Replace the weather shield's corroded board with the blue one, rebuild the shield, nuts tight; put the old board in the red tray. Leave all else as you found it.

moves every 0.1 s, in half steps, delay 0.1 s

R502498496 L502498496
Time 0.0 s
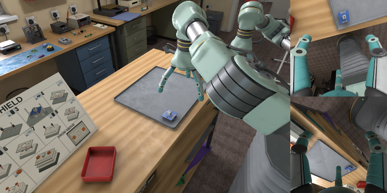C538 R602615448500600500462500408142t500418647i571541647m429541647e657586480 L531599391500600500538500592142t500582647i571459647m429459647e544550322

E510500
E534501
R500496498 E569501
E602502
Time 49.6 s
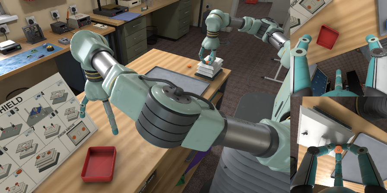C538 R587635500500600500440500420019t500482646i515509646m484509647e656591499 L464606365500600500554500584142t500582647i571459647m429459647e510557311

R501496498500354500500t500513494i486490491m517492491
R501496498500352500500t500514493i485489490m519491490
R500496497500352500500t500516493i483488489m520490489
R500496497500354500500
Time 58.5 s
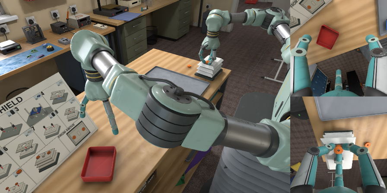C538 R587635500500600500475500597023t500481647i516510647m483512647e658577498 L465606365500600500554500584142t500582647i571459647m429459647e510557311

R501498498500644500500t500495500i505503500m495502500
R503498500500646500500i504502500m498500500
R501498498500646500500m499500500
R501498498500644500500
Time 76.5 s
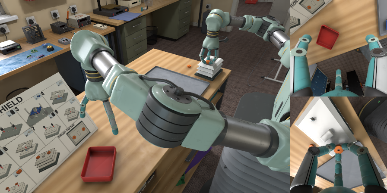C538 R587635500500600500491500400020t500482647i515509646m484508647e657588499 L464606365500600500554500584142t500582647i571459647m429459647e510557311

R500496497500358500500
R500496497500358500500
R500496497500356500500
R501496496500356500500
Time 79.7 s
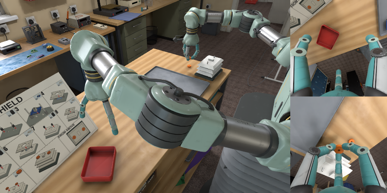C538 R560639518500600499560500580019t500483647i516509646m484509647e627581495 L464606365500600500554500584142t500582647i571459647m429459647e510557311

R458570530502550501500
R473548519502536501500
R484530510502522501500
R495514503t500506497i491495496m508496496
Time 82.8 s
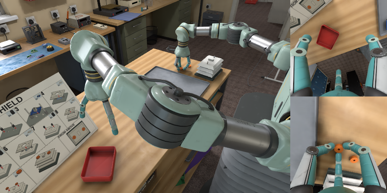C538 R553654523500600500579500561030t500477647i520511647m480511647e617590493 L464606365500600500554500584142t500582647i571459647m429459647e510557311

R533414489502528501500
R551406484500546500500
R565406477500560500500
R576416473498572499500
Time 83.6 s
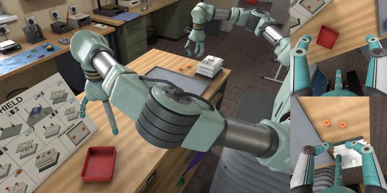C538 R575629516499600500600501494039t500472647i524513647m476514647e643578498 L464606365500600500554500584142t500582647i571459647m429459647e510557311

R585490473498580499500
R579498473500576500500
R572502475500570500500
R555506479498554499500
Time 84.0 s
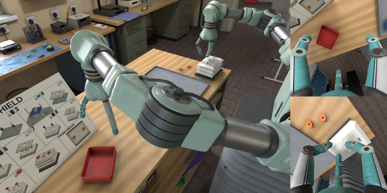C538 R589628512499600501586501449039t500472647i524513647m476514647e657581498 L465606365500600500554500584142t500582647i571459647m429459647e510557311

R536508486498536499500
hold
R507502495500506500500
hold
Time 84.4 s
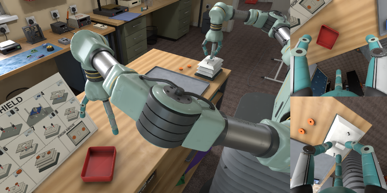C538 R593629511500600500577500436039t500472647i524513647m476514647e662583498 L464606365500600500554500584142t500582647i571459647m429459647e510557311

hold
R500496497
R500498497
R500508497
R500518497
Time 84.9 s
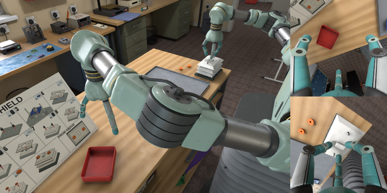C538 R593630511500600500577500436039t500472647i524513647m476514647e662583498 L464606365500600500554500584142t500582647i571459647m429459647e510557311

R501522496
R500520497
R500514497
R500510497
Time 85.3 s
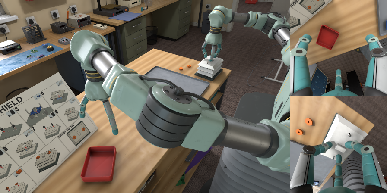C538 R593634510500600500577500436039t500472647i524513647m476514647e662585498 L464606365500600500554500584142t500582647i571459647m429459647e510557311

R500504497
R501502498
hold
hold
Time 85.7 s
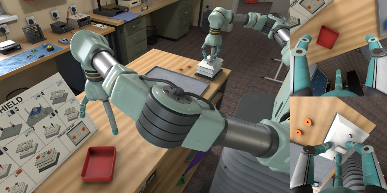C538 R593635510500600500577500436039t500472647i524513647m476514647e662585498 L464606365500600500554500584142t500582647i571459647m429459647e510557311

hold
Rt500505500i496498500m505497500
Rt500506500i495498500
Rt500506500m505497500
Rt500506500i495498500m506497500
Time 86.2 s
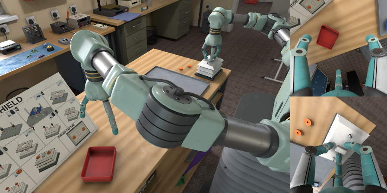C538 R593635511500600500577500436031t500477647i521512647m480512647e662585498 L464606365500600500554500584142t500582647i571459647m429459647e510557311

Rt500506500i496497500m506497500
Rt500506500i496497500m506497500
Rt500506500i495497500m506497500
Rt500506500i495498500m506496499
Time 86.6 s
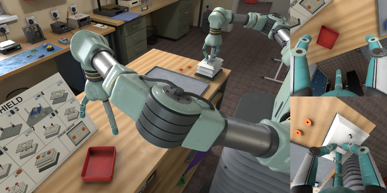C538 R593635511500600500577500436017t500485647i516509647m486508648e662585498 L464606365500600500554500584142t500582647i571459647m429459647e510557311

Rt500501500i495497500m501499499
Rt500503498i496498498m505497497
R500494497t500508496i491495495m511494494
R500476497t500511494i487493492m516492491
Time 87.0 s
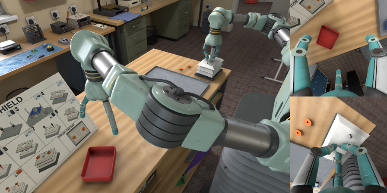C538 R593635511500600500577500436014t500486647i515508647m486507647e662585498 L464606365500600500554500584142t500582647i571459647m429459647e510557311

R500454497t500509496i490495494m513494494
R497432495
R491426487i489494495
R469440463i489494494m513493493
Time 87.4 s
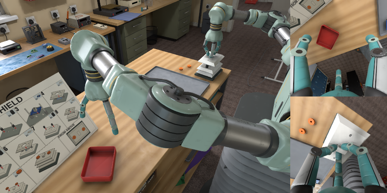C538 R592628510500600500577500436013t500488646i515508646m487508647e662583498 L464606365500600500554500584142t500582647i571459647m429459647e510557311

R446466434t500509496i487493493m514492492
R427490413t500510495i486493492m515491491
R421504405i485493492m516491491
R420510407
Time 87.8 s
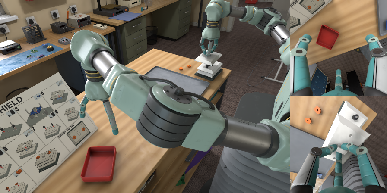C538 R583622499500600500577500436013t500488646i514508646m488507647e654579498 L464606365500600500554500584142t500582647i571459647m429459647e510557311

R421516408
R427530413
R432548417
R439566424
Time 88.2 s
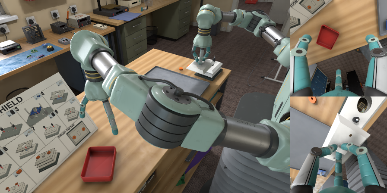C538 R568628482500600500577500436012t500488646i514508646m488507647e635581497 L464606365500600500554500584142t500582647i571459647m429459647e510557311

R444576430
R453574441
R464566453
R475548468500502500500
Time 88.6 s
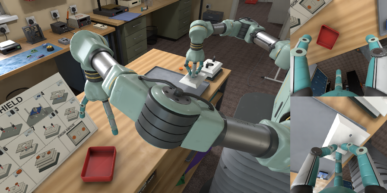C538 R558641471500600500577500436012t500488646i514508646m488507647e624589495 L464606365500600500554500584142t500582647i571459647m429459647e510557311

R486530480
R495512490
R501504496499500502500
R501498498
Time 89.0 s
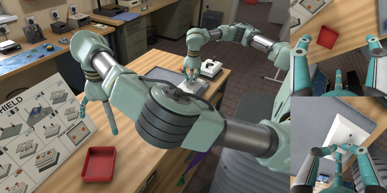C538 R556645468500600500576500435012t500488646i514508646m488507647e621592494 L464606365500600500554500584142t500582647i571459647m429459647e510557311

hold
Ri485494492m516492491
hold
hold
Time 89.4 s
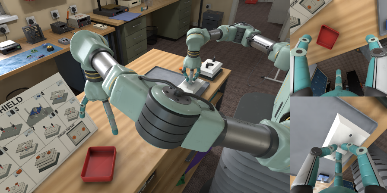C538 R556645468500600500576500435012t500488646i514508646m488507647e622592494 L464606365500600500554500584142t500582647i571459647m429459647e510557311

R503516500
R502536501499502502500
R502544501
R502534501497502503500
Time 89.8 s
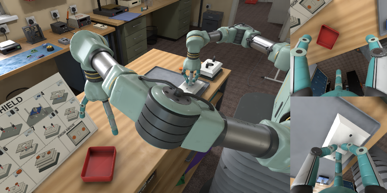C538 R556650468500600499576500435012t500488646i514508646m488507647e622596495 L464606365500600500554500584142t500582647i571459647m429459647e510557311

R502516501
hold
R501498498
hold
hold
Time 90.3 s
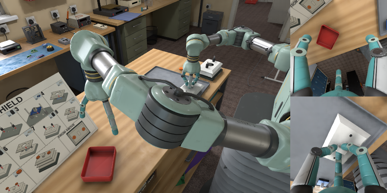C538 R556653469499600498576500435012t500488646i514508646m488507647e623597495 L464606365500600500554500584142t500582647i571459647m429459647e510557311

Rt500505498i492497497m509496496
R501498498500498500500t500499500i499500500m501500500
R501496498500500500500t500498500i501501500m499501500
R501492498t500497500i502501500m498501500
R504470501500500500500t500497499i503502499m497502499
R510448506500492500500t500492500i507504499m493504499
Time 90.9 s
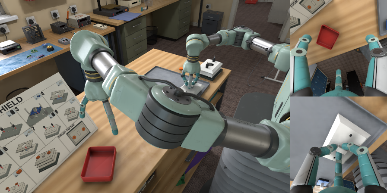C538 R556653468499600498576500435017t500485647i516509647m486508648e623597495 L464606365500600500554500584142t500582647i571459647m429459647e510557311

R532430530502472501500t500488500i510506500m490506499
R557428557503448500500i506504501
R575428578503430500500t500494500m495503500
R584430586501422498500
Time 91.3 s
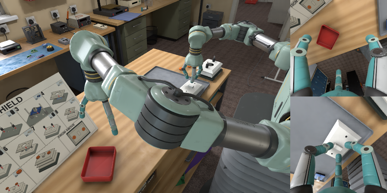C538 R560643473499600499584501446037t500474646i524514646m477513646e628590496 L464606365500600500554500584142t500582647i571459647m429459647e510557311

R587436586500418500500
R587444586500416500500
R588456587503412500500
R590466591503410500500
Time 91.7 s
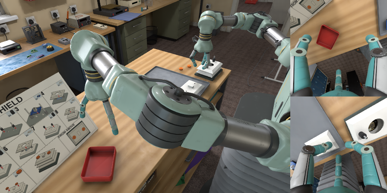C538 R577631491499600499600501499040t500472646i524514647m476514646e649580498 L464606365500600500554500584142t500582647i571459647m429459647e510557311

R593478594503410500500
R592488593501410498500
R587496586501416498500
R575502575501424498500
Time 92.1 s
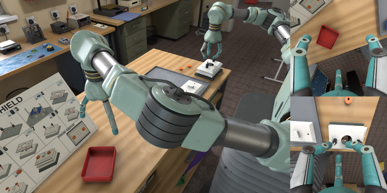C538 R591627506499600499589501545040t500472646i524514647m476514646e661579498 L464606365500600500554500584142t500582647i571459647m429459647e510557311

R555506556501444498500
R535506536501464498500
R518504516501482498500
hold
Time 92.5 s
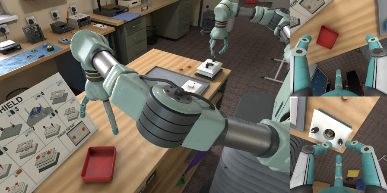C538 R602628517500600499567501575040t500472646i524514647m476514646e668580497 L465606365500600500554500584142t500582647i571459647m429459647e510557311

hold
hold
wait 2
R498496496
hold
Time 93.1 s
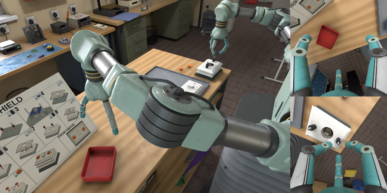C538 R603629518500600500564500577040t500472646i524514647m476514646e669580496 L464606365500600500554500584142t500582647i571459647m429459647e510557311

hold
R500496497
hold
hold
R501518498
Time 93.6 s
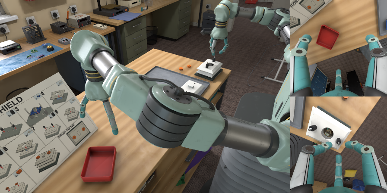C538 R602629518500600500564500577040t500472646i524514647m476514646e669580496 L464606365500600500554500584142t500582647i571459647m429459647e510557311

R501536498
R503546497
R500538497
R500530497
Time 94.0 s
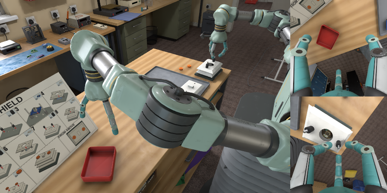C538 R602636518500600500564500577040t500472646i524514647m476514646e669582497 L464606365500600500554500584142t500582647i571459647m429459647e510557311

R500522497
R501514498502500501500
R501510498
R501506498
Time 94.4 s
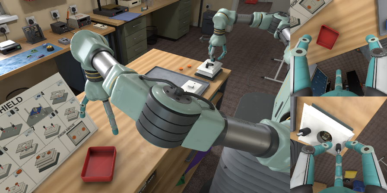C538 R602640518500600500564500577040t500472646i524514647m476514646e669584497 L464606365500600500554500584142t500582647i571459647m429459647e510557311

R501504496
hold
hold
R501496498
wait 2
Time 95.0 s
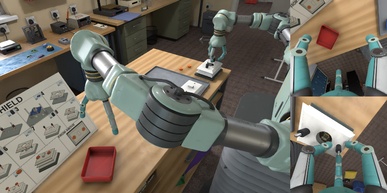C538 R602640518500600500564500577040t500472646i524514647m476514646e670584497 L464606365500600500554500584142t500582647i571459647m429459647e510557311

Rt500504500i495497499m503498500
Rt500505500m504498500
Ri495497500m504498500
Rt500505500i496498500m504498500
Rt500505500i496498500m504497500
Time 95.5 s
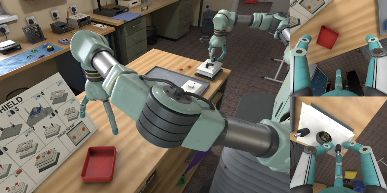C538 R602640518500600500564500577030t500477646i520511647m479512646e670584497 L464606365500600500554500584142t500582647i571459647m429459647e510557311

Rt500505500i495497500m504497500
Rt500505500m504497500
Rt500505500i496498500m504498500
Rt500505500i495497500m504498500
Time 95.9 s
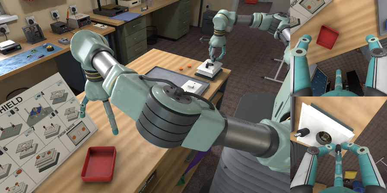C538 R602640518500600500564500577020t500483646i515509647m483510647e670584497 L464606365500600500554500584142t500582647i571459647m429459647e510557311

Rt500505500m504498500
Rt500499500i495497500m504498500
Ri500500499m505497500
Rt500502499i497498498m501499499
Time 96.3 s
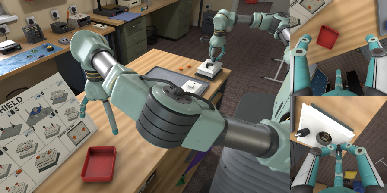C538 R602640518500600500564500577013t500486647i512507648m487507647e670584497 L464606365500600500554500584142t500582647i571459647m429459647e510557311

Rt500507497i494496496m505498497
R500494497t500508497i492496496
R501476496i493496497m505497497
R501454496t500506498
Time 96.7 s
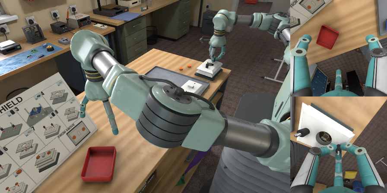C538 R602640518500600500564500577011t500486646i512507647m488507646e670584497 L464606365500600500554500584142t500582647i571459647m429459647e510557311

R501432496
R497424492i493495497m505497497
R480434475
R458450451
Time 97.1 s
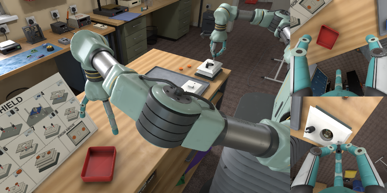C538 R602629518500600500564500577011t500487647i512507647m488507646e668580497 L465606365500600500554500584142t500582647i571459647m429459647e510557311

R438476428
R427494416
R421510408
R421514405
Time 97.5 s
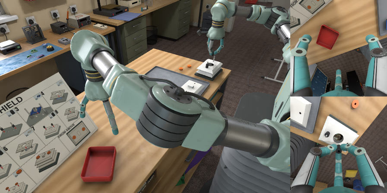C538 R591626506500600500564500577011t500487647i512507647m488507646e659577497 L464606365500600500554500584142t500582647i571459647m429459647e510557311

R424524408e421498503
R428534412
R433550418
R438560425
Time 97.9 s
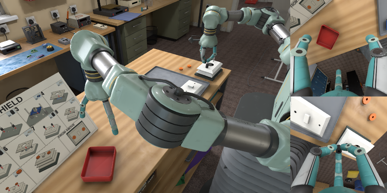C538 R577631490500600501564499577011t500487647i512507647m488507646e645578498 L464606365500600500554500584142t500582647i571459647m429459647e510557311

R446562434
R455556445
R469540460
R481526473
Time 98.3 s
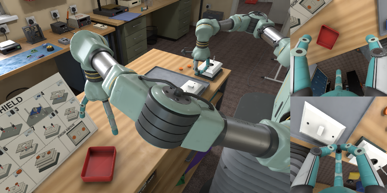C538 R568642478500600500564500577011t500487647i512507647m488507646e635583497 L464606365500600500554500584142t500582647i571459647m429459647e510557311

R491510487
hold
hold
hold
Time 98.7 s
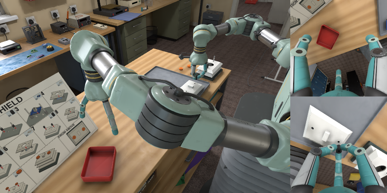C538 R566644476500600500564500577011t500487647i512507647m488507646e633584497 L464606365500600500554500584142t500582647i571459647m429459647e510557311

hold
hold
R503498500
R504498501
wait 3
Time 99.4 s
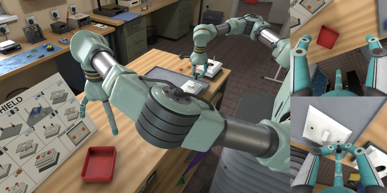C538 R566644476500600500564500577011t500487647i512507647m488507646e633584497 L464606365500600500554500584142t500582647i571459647m429459647e510557311

R501512498
R500524497
R501530496
R501526496
R501518496i493494496m505498498
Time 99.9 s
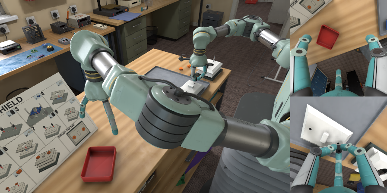C538 R566648476500600500564500577011t500487647i512507647m488507646e633586497 L464606365500600500554500584142t500582647i571459647m429459647e510557311

R500514497
R500508497
R501506498
R501502498
